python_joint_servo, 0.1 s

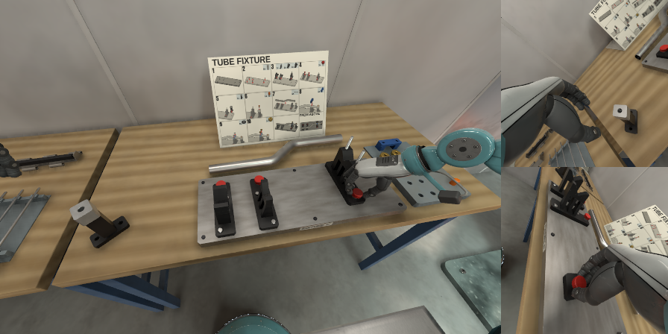R joints 65 92 -73 119 102 -43 -33, 393 -350 911, 0 -1 -100, 62 78 -1, 20, tips 15 28 124, 22 64 126, 4 62 125. L joints 143 93 -108 131 88 -79 30, 396 361 1098, 0 0 -100, -98 17 0, 47, tips 15 -16 125, 24 -77 126, 6 -78 125. Torso joints 285. Base. Camera 154 -13 1338, 66 -11 -75, -17 -99 0
right.servo_j([1.139, 1.603, -1.278, 2.085, 1.781, -0.745, -0.581])
right.gripper.move(0.020)
right.move_thumb(0.015, 0.028, 0.124)
right.move_index(0.022, 0.064, 0.126)
right.move_middle(0.004, 0.062, 0.125)
left.servo_j([2.496, 1.628, -1.887, 2.291, 1.532, -1.377, 0.521])
left.gripper.move(0.047)
left.move_thumb(0.015, -0.016, 0.125)
left.move_index(0.024, -0.077, 0.126)
left.move_middle(0.006, -0.078, 0.125)
torso.move(0.285)
base.move(0.000, 0.000, 0.000)

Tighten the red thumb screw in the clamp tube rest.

right.servo_j([1.139, 1.590, -1.268, 2.055, 1.846, -0.783, -0.694])
right.gripper.move(0.021)
right.move_thumb(0.015, 0.029, 0.123)
right.move_index(0.022, 0.065, 0.125)
right.move_middle(0.004, 0.063, 0.125)
left.servo_j([2.496, 1.627, -1.887, 2.291, 1.531, -1.377, 0.522])
left.move_thumb(0.015, -0.015, 0.125)
